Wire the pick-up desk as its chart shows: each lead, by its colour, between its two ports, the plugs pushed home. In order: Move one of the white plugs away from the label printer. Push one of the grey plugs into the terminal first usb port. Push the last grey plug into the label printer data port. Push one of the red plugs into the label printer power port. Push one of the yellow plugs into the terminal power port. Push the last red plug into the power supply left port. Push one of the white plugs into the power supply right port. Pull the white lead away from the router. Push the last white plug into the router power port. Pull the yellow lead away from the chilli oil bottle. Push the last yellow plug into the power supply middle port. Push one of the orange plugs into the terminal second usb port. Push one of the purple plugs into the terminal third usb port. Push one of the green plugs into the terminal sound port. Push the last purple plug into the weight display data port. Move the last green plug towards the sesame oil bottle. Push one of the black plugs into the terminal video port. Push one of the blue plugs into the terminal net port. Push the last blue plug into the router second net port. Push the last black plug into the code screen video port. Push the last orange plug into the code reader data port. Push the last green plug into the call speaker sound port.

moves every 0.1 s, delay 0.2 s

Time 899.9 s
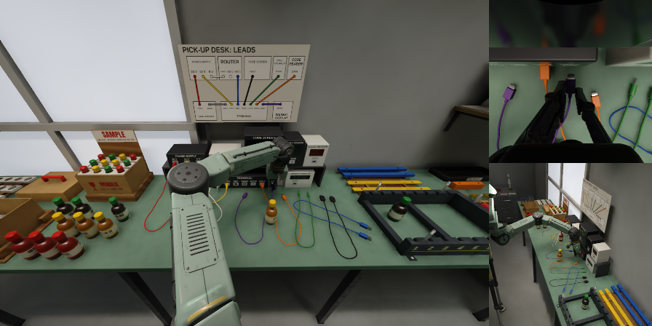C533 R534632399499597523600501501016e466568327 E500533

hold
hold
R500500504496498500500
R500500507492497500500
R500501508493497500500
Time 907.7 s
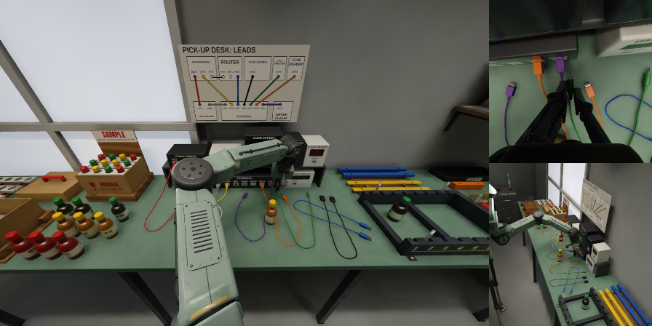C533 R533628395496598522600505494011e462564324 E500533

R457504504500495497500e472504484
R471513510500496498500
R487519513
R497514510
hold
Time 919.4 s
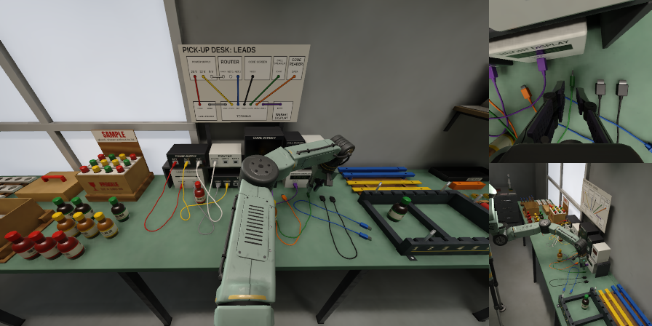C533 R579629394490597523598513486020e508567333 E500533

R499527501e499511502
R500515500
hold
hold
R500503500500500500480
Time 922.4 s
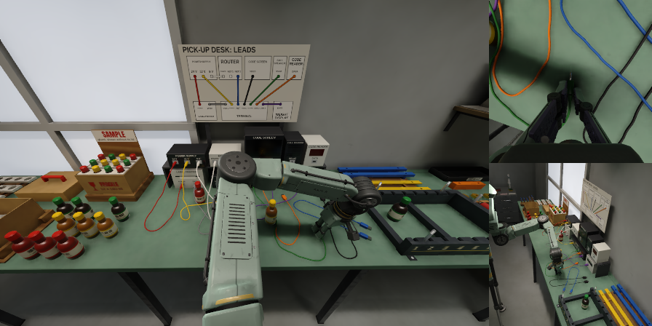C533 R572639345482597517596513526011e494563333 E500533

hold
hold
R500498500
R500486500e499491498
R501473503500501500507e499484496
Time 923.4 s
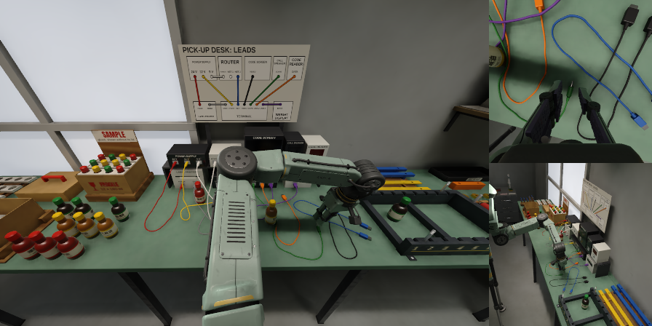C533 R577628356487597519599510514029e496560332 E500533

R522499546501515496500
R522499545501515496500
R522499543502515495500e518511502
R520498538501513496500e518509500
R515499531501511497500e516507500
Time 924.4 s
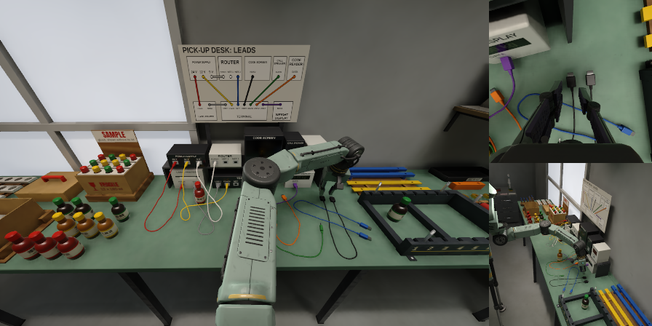C533 R593627388505598522597500476029e510568333 E500533

hold
hold
hold
hold
hold
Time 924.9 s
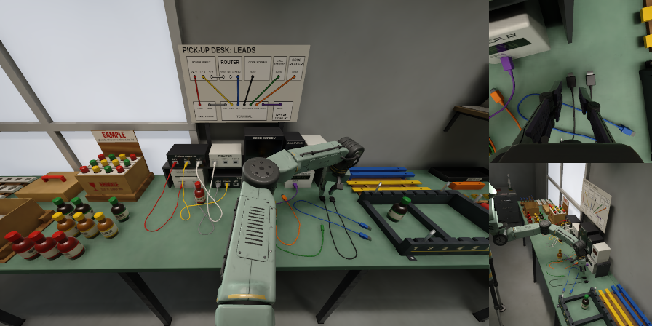C533 R593627388505597522597500477029e509568333 E500533

hold
hold
hold
hold
hold
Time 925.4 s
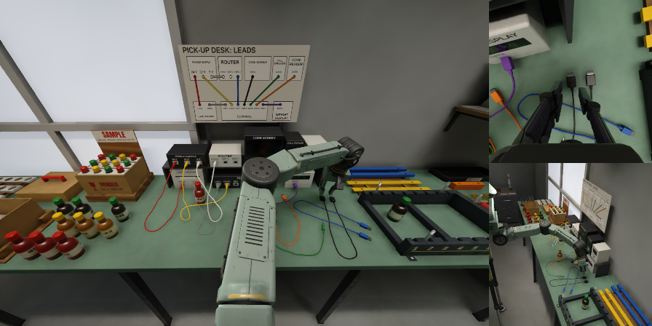C533 R593627388505597522597500477029e509568333 E500533

hold
hold
hold
hold
hold
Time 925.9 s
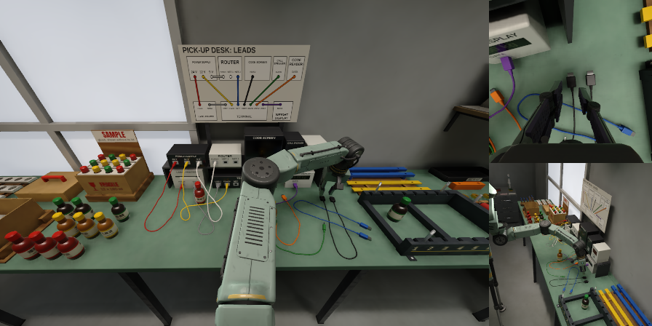C533 R593627388505597522597500477029e509568333 E500533

hold
hold
hold
hold
hold
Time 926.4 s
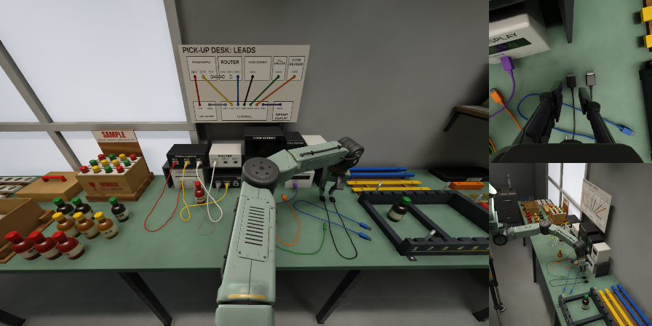C533 R593627388505597522597500477029e509568333 E500533

hold
R501514500500495500500
R502527500500490500500
R502531501500492500500
R502526500500496499500
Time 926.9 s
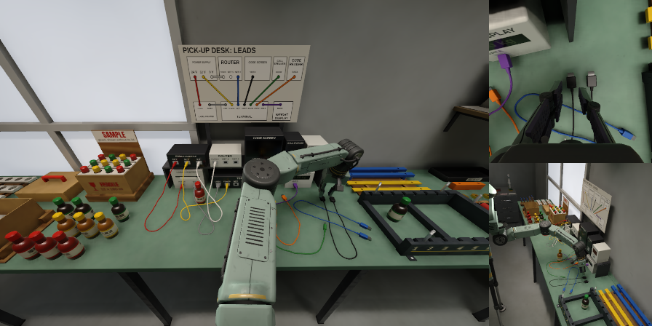C533 R593632388503597522599500484029e511571334 E500533

R501514500
R500505500501499500500
hold
R500501500500500500471
hold
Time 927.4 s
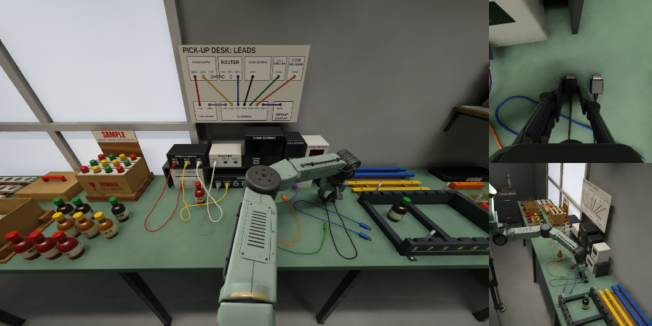C533 R594639388503597523599500488029e511574334 E500533

hold
hold
hold
hold
hold
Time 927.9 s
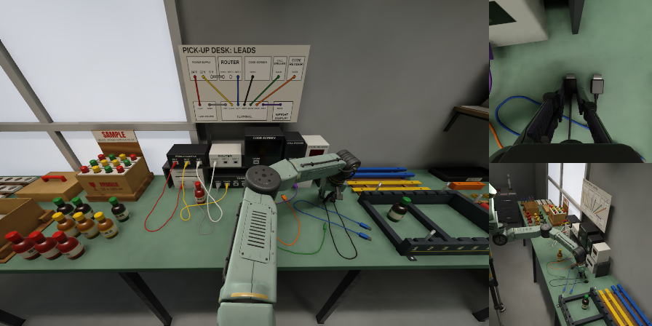C533 R594639388503597523599500488020e511574334 E500533

hold
R497485500e497489499
R490472500e490482499
R473470501500499500500e475482500
R457480501500498500500e459486500
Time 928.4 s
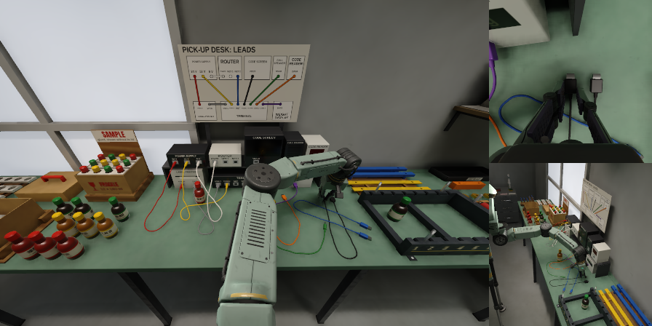C533 R592633388503597523599500487020e509570334 E500533

R448488502499498500500e452489498
R447491502499498500500e452491495
R446494502500497500500e455494494
R445496503500497501500e454497491
R445498503499498501500e457497489
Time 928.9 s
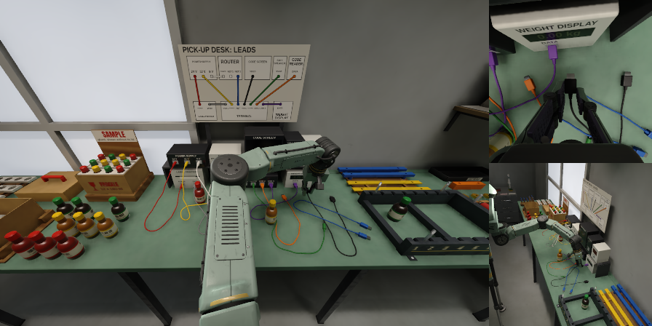C533 R566626389503597524600499491020e485564332 E500533

R445499503499498500500e458497487
R445499503500497500500e459498485
R445499503500497500500e460499483
R445500504e463499482
R446499504499498500500e466499481
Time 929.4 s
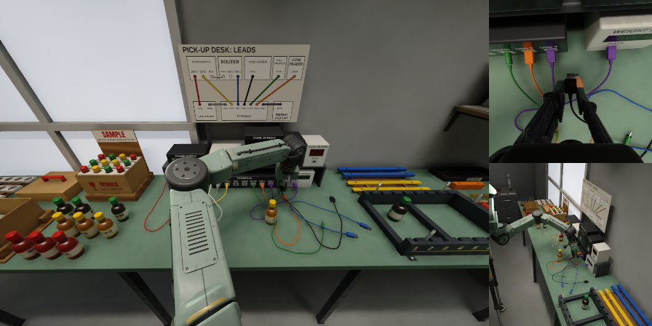C533 R540625390502597524600500495020e466563326 E500533

R445500506499497501500e469501481
R446501507500497501500e472503482
R449506511e476506484
R456511513500498500500e482509488
R470518516e493511497
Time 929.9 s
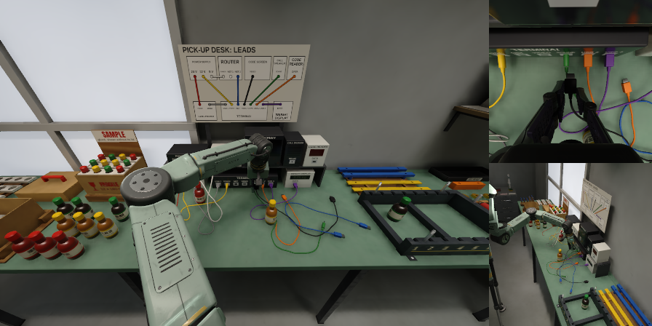C533 R511625393500597523600500500020e448564316 E500533

R486521516
R497515511
hold
hold
hold
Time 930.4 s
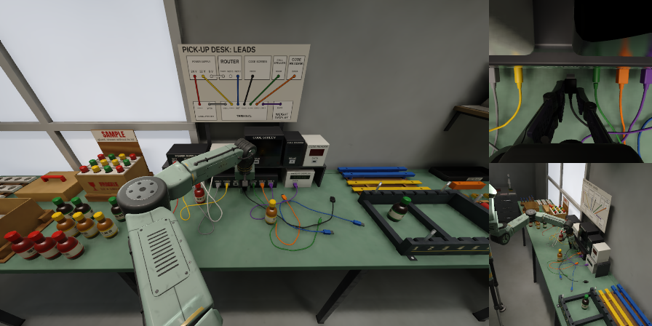C533 R500633400500597523600500501020e444569314 E500533

hold
hold
hold
hold
hold
R500501505501500500500
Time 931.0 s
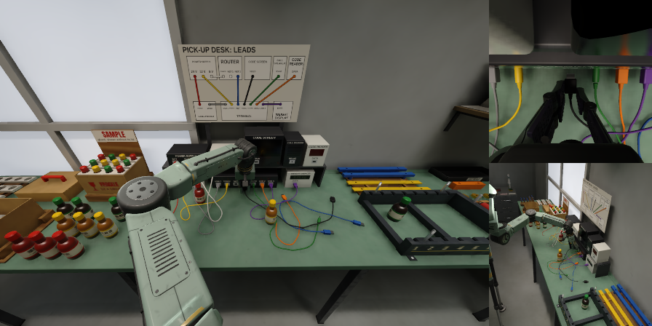C533 R500633400500597523600500501020e445569315 E500533

R499501509
R499501510501500500500
R500501510
R500501510
R500501511
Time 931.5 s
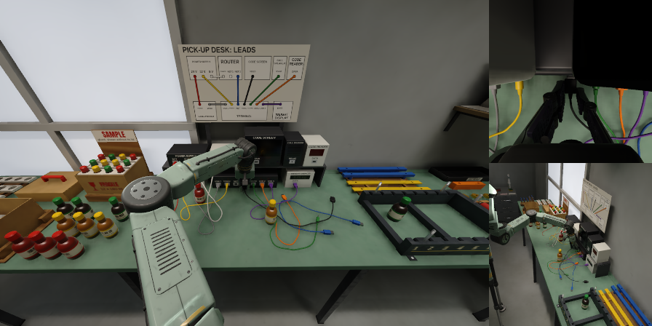C533 R500633403500597524600500501020e446570316 E500533

hold
hold
R500501503
R500501500
R500501499
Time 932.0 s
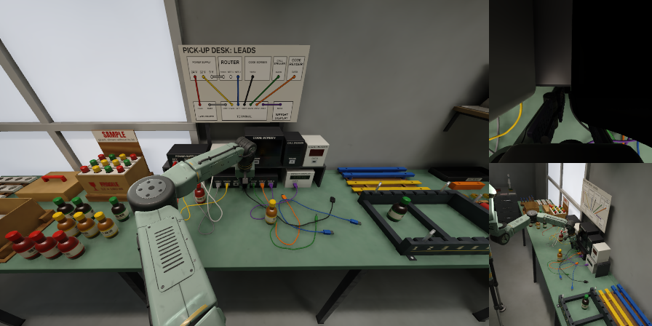C533 R500633405500597523600500502020e448571318 E500533

hold
R500501500
hold
R500501500500500500514
R500501500500500500512
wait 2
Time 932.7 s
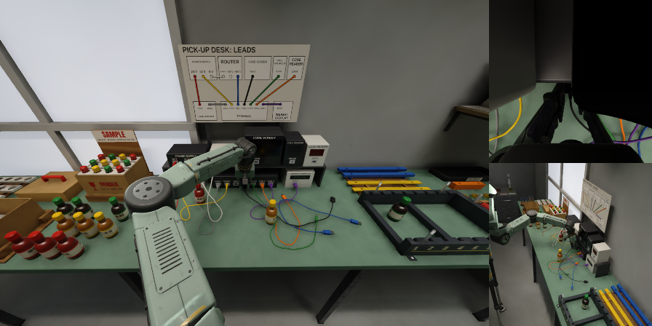C533 R500633404500597525600500502022e447571316 E500533

R500497499500501500500
R503487493500502500500e498490497
R508478485500505500491e495484493
R522481476500514500500e495489494
R535491471499523500500e497497497
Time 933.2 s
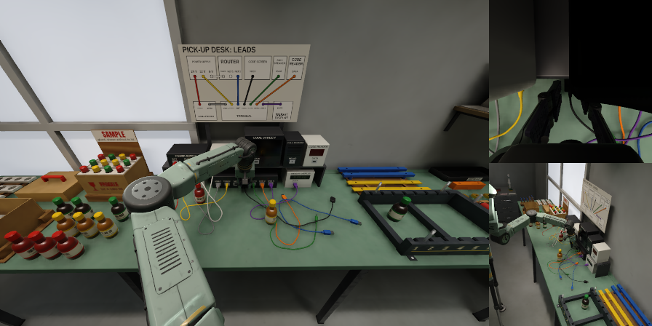C533 R501631403500597525600500500032e446569316 E500533

R544499468499528500500e501501501
R546501467499529500500e503503503
R547501467499529500500e505505505
R545500468499528500500e508504507
R546500467499529500500e511504509
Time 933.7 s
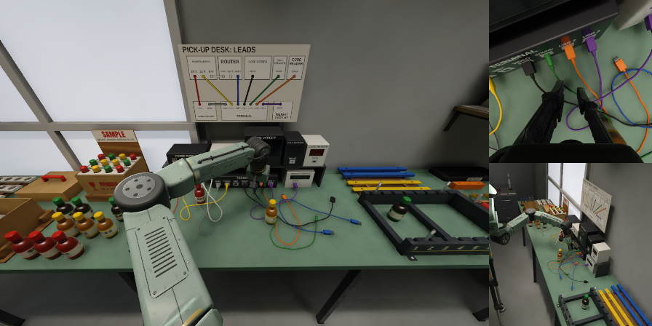C533 R521626386510597522590500457023e446567315 E500533

R546500467499529500500e514505511
R546500467499529500500e518505513
R546501467500529500500e519505513
R545500468500529500500e523503514
R546500467499529500500e526504515
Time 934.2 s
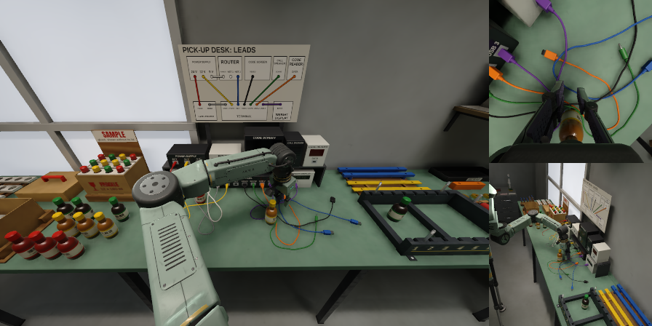C533 R545627369519597513555500416023e454569321 E500533

R545500467499528500500e529505515
R543501468500527500500e530505514
R539500471500525500500e531505513
R532500477500521500500e526504510
R519500487499512500500
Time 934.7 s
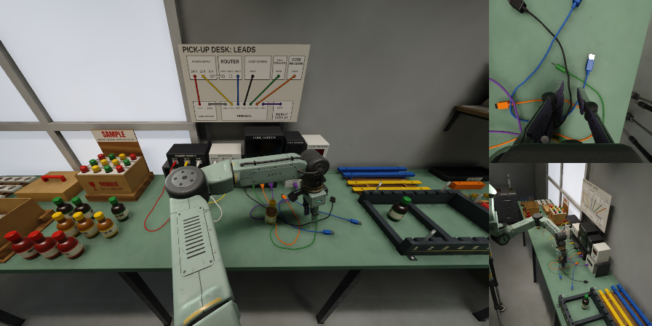C533 R567627353522597503510500401023e466571328 E500533

R506500496
R500500500500500499500
hold
hold
R501514500500497500500
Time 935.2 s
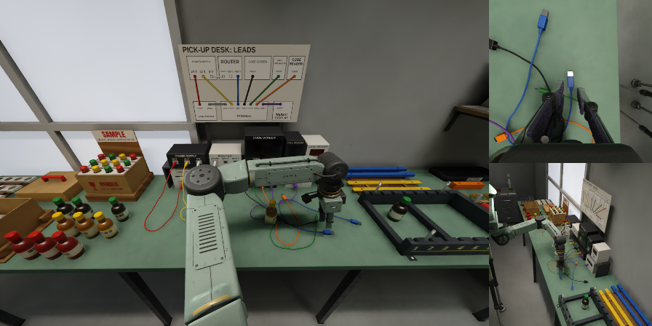C533 R576627346522597498490500400023e474572330 E500533

R503527499500495500500
R503531499e503513502
R501526500e501510501
R500515500500499500500
hold
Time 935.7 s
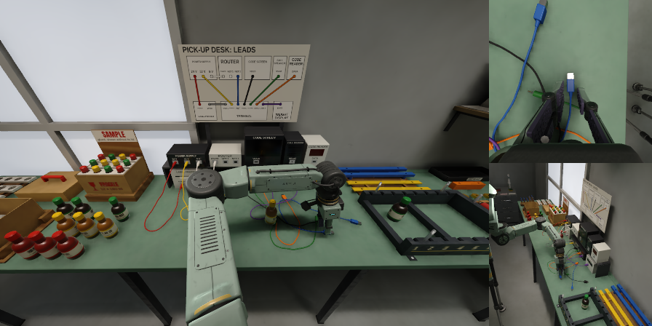C533 R577637346523597499495500400023e474577331 E500533

hold
R500501500500500500477
hold
hold
R500501499
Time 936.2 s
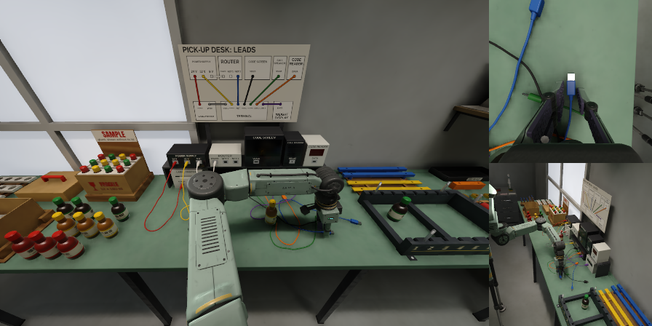C533 R577639346523597500496501400021e474577331 E500533

hold
hold
hold
hold
R498486502500499500500
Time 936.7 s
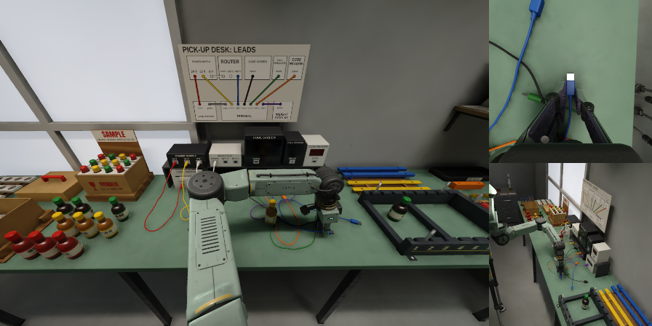C533 R577639346523597500496501400014e474577331 E500533

R493472507500496500500
R483472520500488500500e486483494
R472482532499481500500
R467489538499478500500
R464491539500476500500
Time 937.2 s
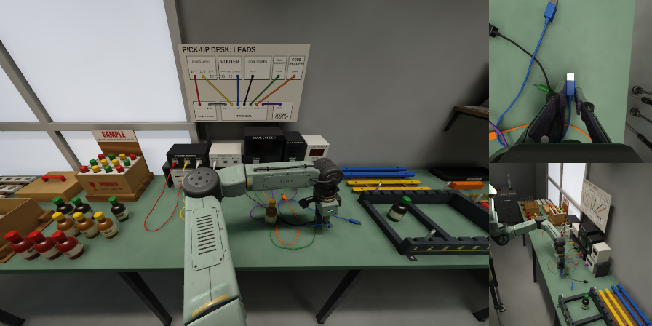C533 R572630352523597502508500400014e469572329 E500533

R463492538501476500500e480491490
R461493537501476500500e482489490
R459494533500476501500
R456495530500475501500
R452497526500475500500
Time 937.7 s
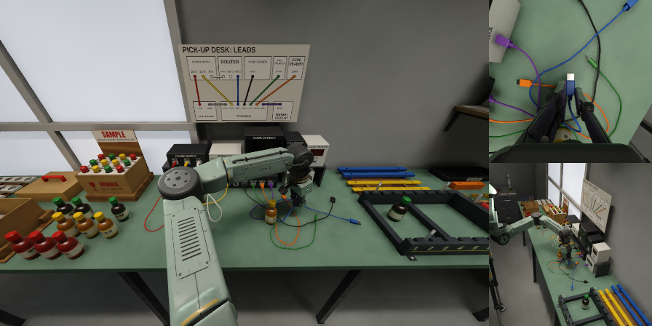C533 R552626372520597511549500413014e459569324 E500533

R452498520501476500500e476494484
R449498519501476500500e478492484
R450498518500477500500e481494485
R449500518500476501500e483496486
R450502516500476501500e485496487
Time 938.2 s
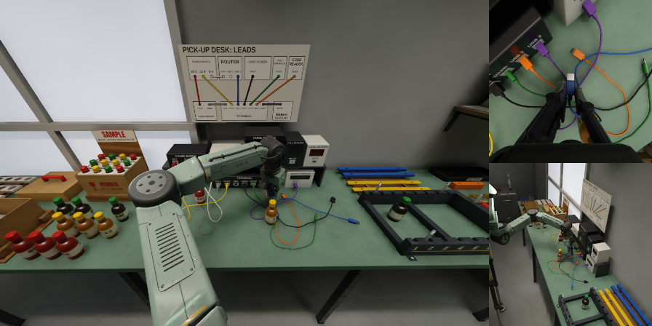C533 R529624383514597519580500440014e449567317 E500533

R449503514500476500500e484497486
R448504512500476500500e484500486
R452508513500477500500e488501489
R458512515500480501500e493503494
R472518517500487501500e499508501
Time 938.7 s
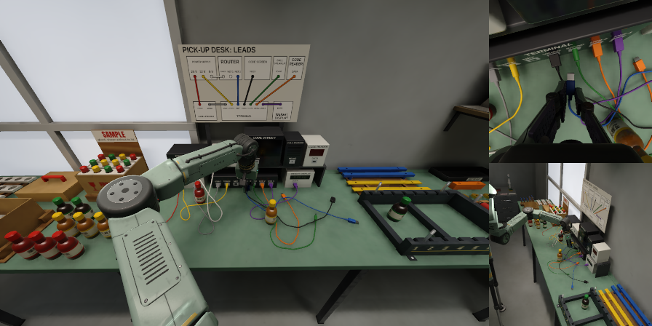C533 R501625391505597522598499481014e440565309 E500533

R488520516e504510506
R497515510
hold
hold
R500500500500499500500
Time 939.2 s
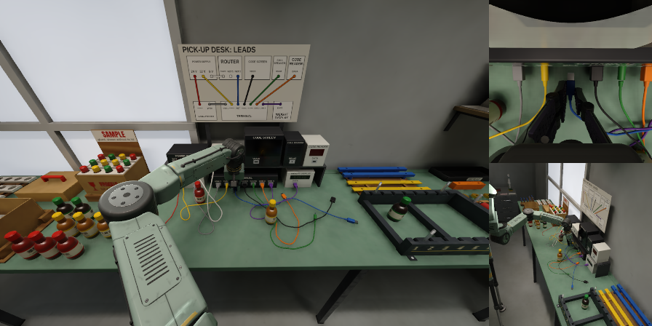C533 R489633399500597522600500501014e439569310 E500533

hold
hold
R500500504
R500500508501499500500
R500501510
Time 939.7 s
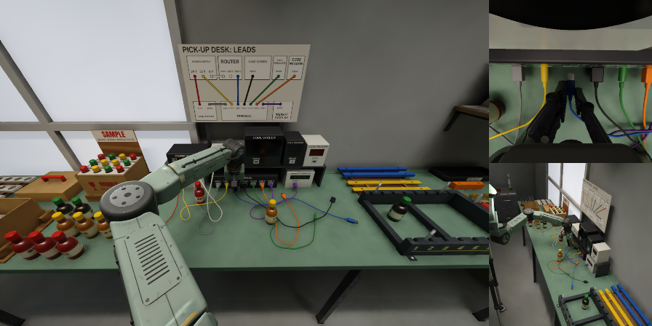C533 R489633399499597523600500502014e439569310 E500533

R500500510
R500500509
R500500509
R500500509
R500501510
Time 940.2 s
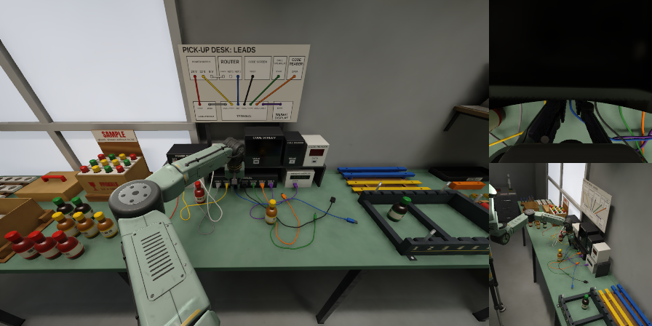C533 R489633404499597523600500503014e442570313 E500533

R500501508
hold
R499501503
R500501499
hold
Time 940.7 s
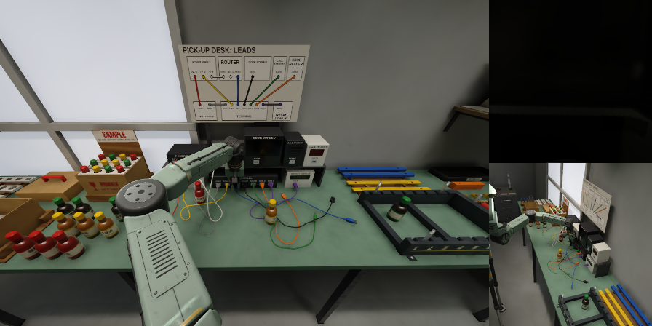C533 R489633405499598522600500503014e443571314 E500533

hold
hold
R500500500500500500514
R500500499500500500512
hold
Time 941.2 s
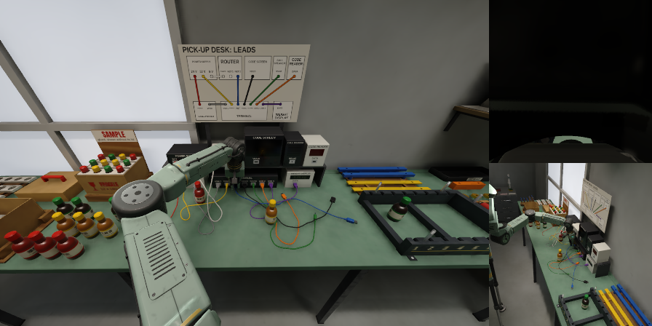C533 R489633405499597524600500503014e442571313 E500533

R500500500
R500498500500501500500
R503488494500502500500
R509479488500504500497e497487495
R525481484500512500507e500486497
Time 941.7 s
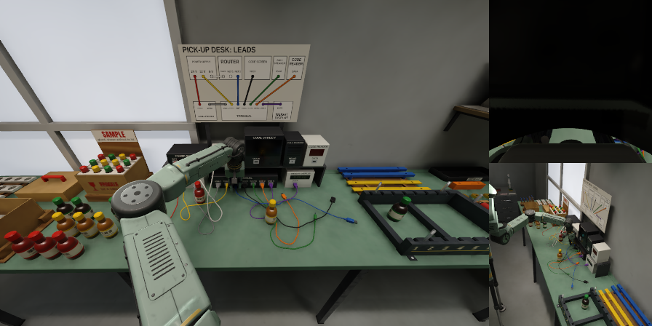C533 R489633404499597524600500502026e442571313 E500533

R540492483499520500500e505495503
R549498483499524500500e509501508
R551500483499525500500e511504510
R552500483500526500500e513504511
R551501483500525499500e515504512
